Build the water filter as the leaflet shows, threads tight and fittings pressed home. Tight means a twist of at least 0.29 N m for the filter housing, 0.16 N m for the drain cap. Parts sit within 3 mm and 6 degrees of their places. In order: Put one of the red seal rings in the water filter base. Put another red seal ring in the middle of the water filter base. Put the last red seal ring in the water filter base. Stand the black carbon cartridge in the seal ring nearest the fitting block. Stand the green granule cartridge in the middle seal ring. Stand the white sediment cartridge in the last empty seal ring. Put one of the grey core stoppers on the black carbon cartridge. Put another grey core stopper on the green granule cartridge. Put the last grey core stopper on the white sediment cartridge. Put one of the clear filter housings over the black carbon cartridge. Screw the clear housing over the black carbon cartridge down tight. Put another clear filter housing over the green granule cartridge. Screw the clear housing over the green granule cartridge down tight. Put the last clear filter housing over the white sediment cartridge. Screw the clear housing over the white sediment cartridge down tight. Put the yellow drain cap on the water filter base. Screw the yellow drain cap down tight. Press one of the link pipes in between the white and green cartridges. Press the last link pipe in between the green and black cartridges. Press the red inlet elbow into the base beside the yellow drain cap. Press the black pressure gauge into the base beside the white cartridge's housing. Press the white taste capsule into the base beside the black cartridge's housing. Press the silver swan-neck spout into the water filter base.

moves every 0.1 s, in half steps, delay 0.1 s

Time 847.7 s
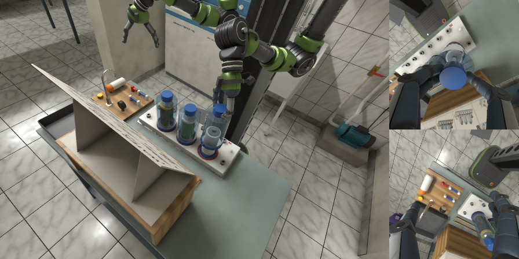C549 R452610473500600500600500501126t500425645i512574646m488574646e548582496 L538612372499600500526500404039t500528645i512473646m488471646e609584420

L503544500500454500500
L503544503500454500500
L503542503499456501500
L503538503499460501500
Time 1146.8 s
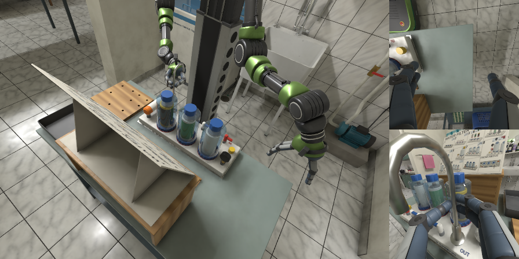C549 R494638435494506400400502506003t500489645i512509646m488510646e471596568 L599634334500600500567500426126t500575645i512427647m488427647e566587431

R508504483498500503500
R504500491
hold
hold
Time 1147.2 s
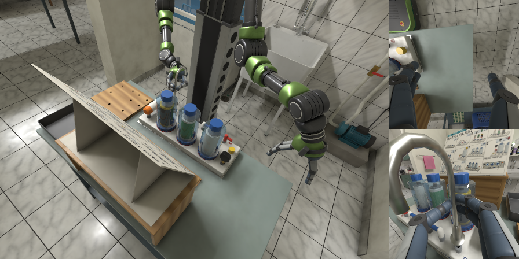C549 R496639431493504400400500507003t500489645i512509646m488510646e471597564 L599634334500600500567500426126t500575645i512427647m488427647e566587431

hold
R500500503
R502504501
R502510501
R502514501
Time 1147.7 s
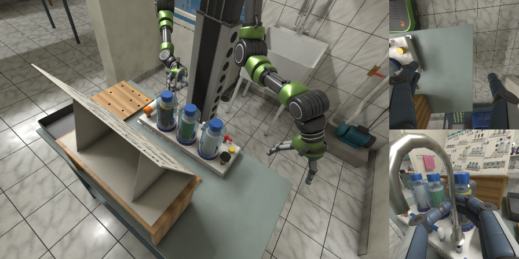C549 R496639431493504400400500507003t500489645i512509646m488510646e471597564 L599634334500600500567500426126t500575645i512427647m488427647e566587431

R500516503
R500518503
R499514502
R502512501
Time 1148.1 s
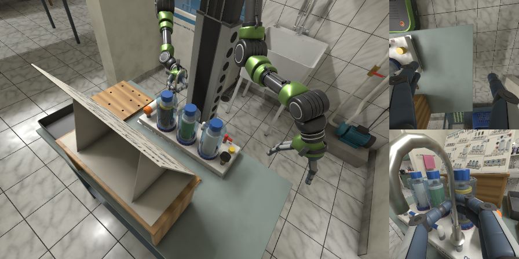C549 R496642431494504400400500506003t500489645i512509646m488510646e471597562 L599634334500600500567500426126t500575645i512427647m488427647e566587431

hold
R500502503
hold
hold
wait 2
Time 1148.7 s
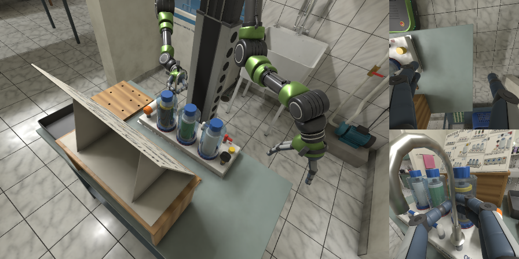C549 R496643430494504400400500506003t500489645i512509646m488510646e472597561 L599634334500600500567500426126t500575645i512427647m488427647e566587431

R499500504
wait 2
R499500504
R499502504
R499504504
R499506504
R500506503
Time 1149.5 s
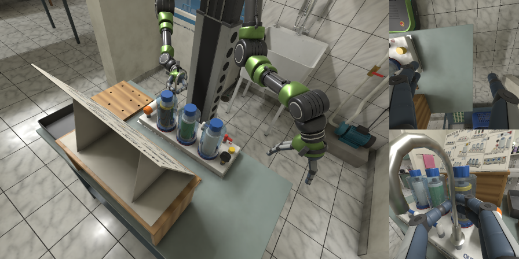C549 R496644431494504400400500506003t500489645i512509646m488510646e472597561 L599634334500600500567500426126t500575645i512427647m488427647e566587431

R500506503499500502500
R500504503
hold
R499502502
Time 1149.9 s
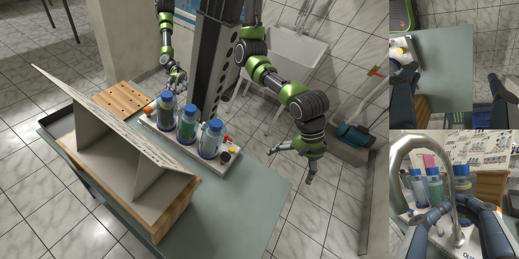C549 R496645431494504400400499506003t500489645i512509646m488510646e472597561 L599634334500600500567500426126t500575645i512427647m488427647e566587431

hold
hold
hold
Rt500514493i500489495m500488495
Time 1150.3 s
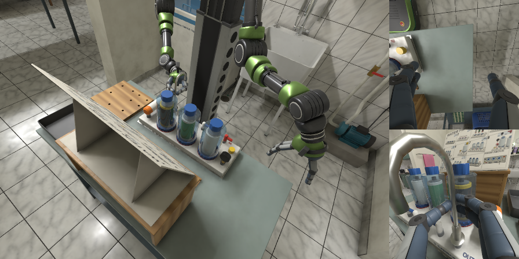C549 R496645431494504400400499506003t500489645i512509646m488510646e472597560 L599634334500600500567500426126t500575645i512427647m488427647e566587431

R500500503t500518491i500486494m500485493
R500502503i500485494
R500504503i500485493m500484493
R500504503
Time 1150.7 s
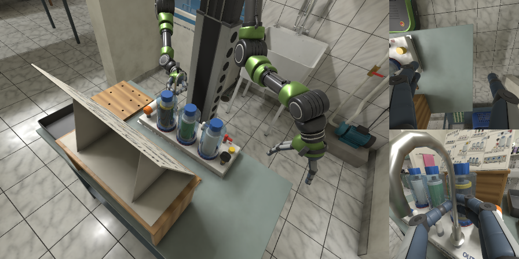C549 R496646431493504400400499506002t500490644i512509646m488509646e472597560 L599634334500600500567500426126t500575645i512427647m488427647e566587431

R500504503
R500504503
R500506503
R500506503
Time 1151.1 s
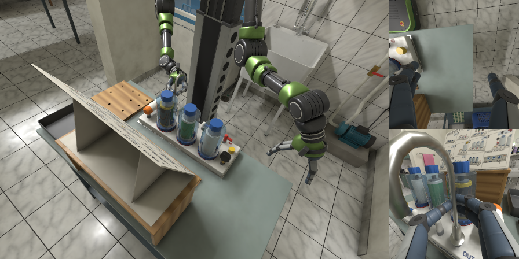C549 R496646431493504400400499506002t500490644i512509646m488509646e472598560 L599634334500600500567500426126t500575645i512427647m488427647e566587431

R500506503
R500506503
R500506503
hold
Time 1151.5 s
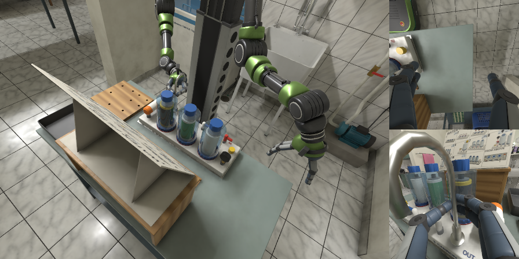C549 R496648431493504400400499506001t500490644i512508646m488509646e472598559 L599634334500600500567500426126t500575645i512427647m488427647e566587431

R500504503
R499504504
R499504504
hold
hold
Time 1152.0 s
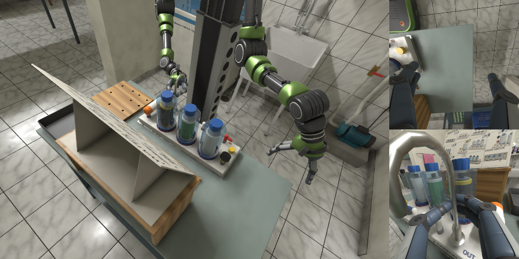C549 R496648431494503400400499506002t500490644i512509646m488509646e472598559 L599634334500600500567500426126t500575645i512427647m488427647e566587431

hold
R499502504
hold
R499500504
R499498504
R499496504
R499494504
hold
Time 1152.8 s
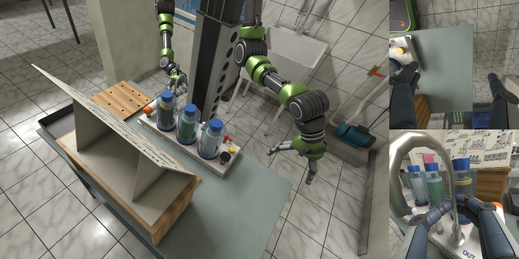C549 R496648431494504400400499506001t500490644i512508646m488509646e472598559 L599634334500600500567500426126t500575645i512427647m488427647e566587431

R499492504
hold
hold
hold
R500496503
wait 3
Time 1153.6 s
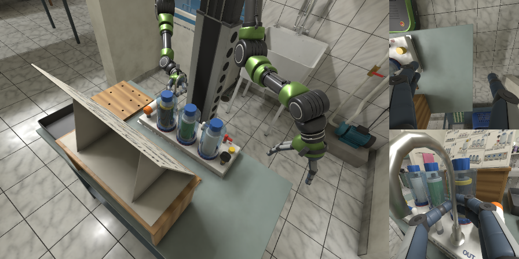C549 R496648431493504400400499506001t500490644i512508646m488509646e472598559 L599634334500600500567500426126t500575645i512427647m488427647e566587431

Rt500513494i500489495m500488494
R499496504t500504498i500496498m500496498
Rt500499500i500501500m500501500
Rt500498500i500502500m500502500
R500498503t500497500i500503500m500503500
Rt500497500i500504500m500504500
Rt500487500i500514499m500512500
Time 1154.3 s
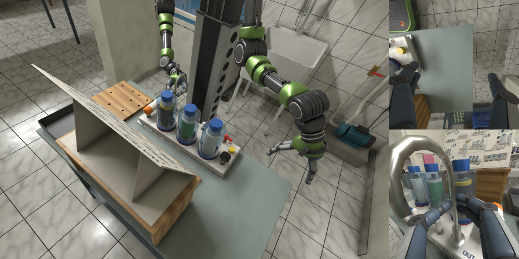C549 R496648431494504400400499506007t500487645i512511647m488512646e472598559 L599634334500600500567500426126t500575645i512427647m488427647e566587431

Rt500485501i500516500m500515500
hold
hold
hold
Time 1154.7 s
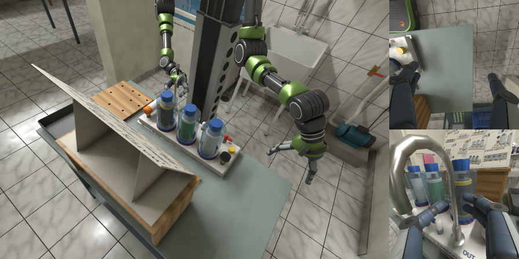C549 R496648431494504400400499506035t500473645i512526646m488525646e472598559 L599634334500600500567500426126t500575645i512427647m488427647e566587431

Ri500501500
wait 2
R498498509t500499500m500501500
R499498517t500498500i500502500m500502500
R499498534t500498500
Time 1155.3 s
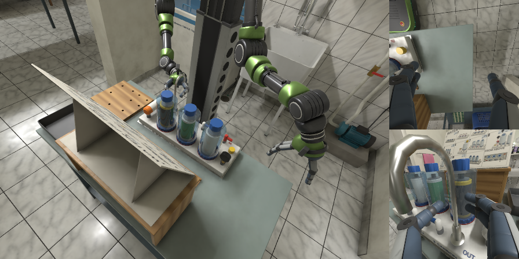C549 R496648431494504400400499506040t500471645i512528647m488528647e472598559 L599634334500600500567500426126t500575645i512427647m488427647e566587431

R499498547t500497500i500504500m500503500
R498496559i500503500m500503500
R495496566t500496500i500504500m500504500
R488494571498498499500
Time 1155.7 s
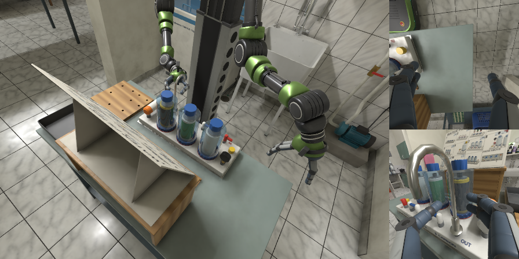C549 R496647438494504400400499506046t500468645i512531647m488531647e471597564 L599634334500600500567500426126t500575645i512427647m488427647e566587431

R483494575498494499500t500496500i500504500m500504500
R473496578500492500500t500496500i500504500m500504500
R468494579500490500500t500496500i500504500m500504500
R458494581500488500500t500495500i500505500m500506500
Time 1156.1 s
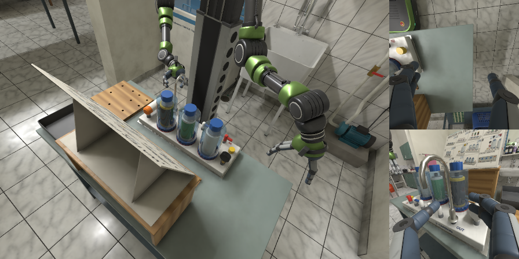C549 R493647449496504400400499503055t500463645i512536647m488535646e471595574 L599634334500600500567501426126t500575645i512427647m488427647e566587431

R452492582498486499500m500504500
R448492584497484500500t500494500i500506500m500507500
R448492584499482502500t500496500i500504500m500504500
R450492582500482500500t500493500i500507500m500507500
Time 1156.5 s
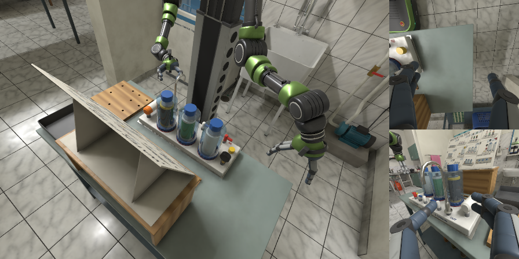C549 R485646462504503400400499496066t500458645i512541647m488541647e481591583 L599634334500600500567500426126t500575645i512427647m488427647e566587431

R452494579502484501500t500496500i500504500m500503500
R461496564500488500500t500495500i500505500m500505500
R471498548500490500500m500503500
R483500529
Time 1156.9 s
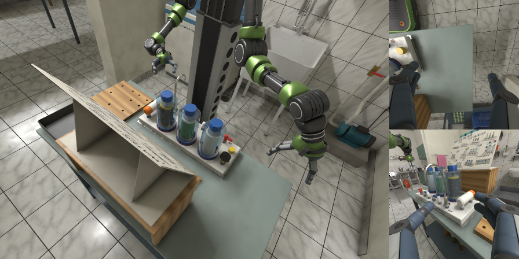C549 R479645473512504401401499488077t500452645i512546647m488546647e499590578 L599634334500600500567500426126t500575645i512427647m488427647e566587431

hold
hold
R498498503
hold
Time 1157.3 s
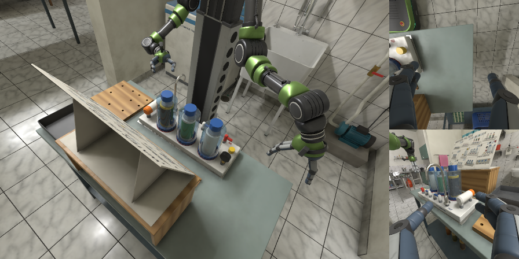C549 R477645475515504401401499485079t500451645i512548647m488548647e503590573 L599634334500600500567500426126t500575645i512427647m488427647e566587431

hold
hold
hold
hold
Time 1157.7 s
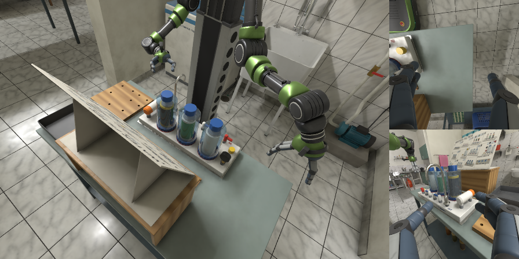C549 R477645475515504401401499485079t500451645i512548647m488548647e503590573 L599634334500600500567500426126t500575645i512427647m488427647e566587431

hold
hold
hold
hold
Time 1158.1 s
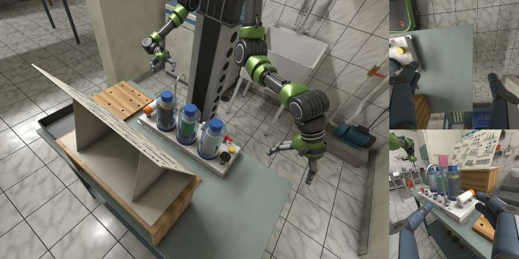C549 R477645475515504401401499485079t500451645i512548647m488548647e503590573 L599634334500600500567500426126t500575645i512427647m488427647e566587431

done
